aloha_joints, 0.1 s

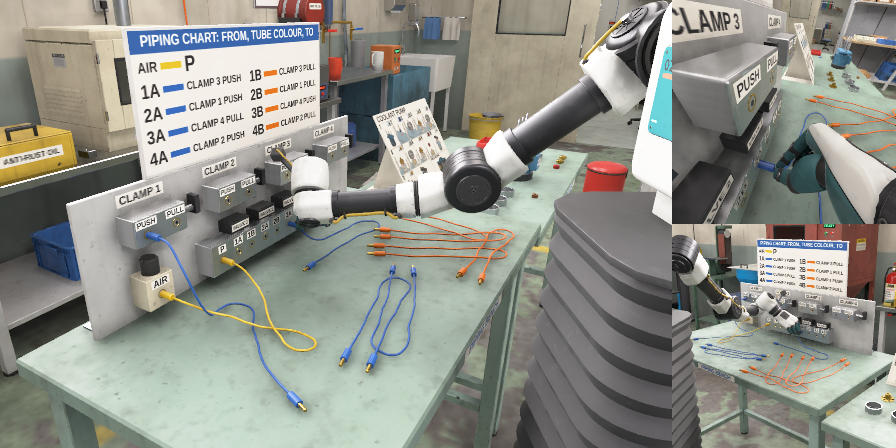R joints 41 11 41 -38 -80 135, 567 -487 60, 41 -29 -87, -58 -81 0, 0, tips 15 40 125, 16 53 126, 6 44 75, -10 40 66, -21 39 60. Torso joints 389. Base. Camera 486 638 528, 0 -92 -38, -100 0 1
[0.711, 0.194, 0.724, -0.668, -1.395, 2.363, 0.00, 0.015, 0.040, 0.125, 0.016, 0.053, 0.126, 0.006, 0.044, 0.075, -0.010, 0.040, 0.066, -0.021, 0.039, 0.060, 0.389, 0.000, 0.000, 0.000]

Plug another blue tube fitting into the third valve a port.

[0.722, 0.193, 0.705, -0.670, -1.388, 2.368, 0.00, 0.015, 0.046, 0.125, 0.016, 0.052, 0.126, 0.006, 0.044, 0.075, -0.010, 0.040, 0.066, -0.021, 0.039, 0.060, 0.389, 0.000, 0.000, 0.000]
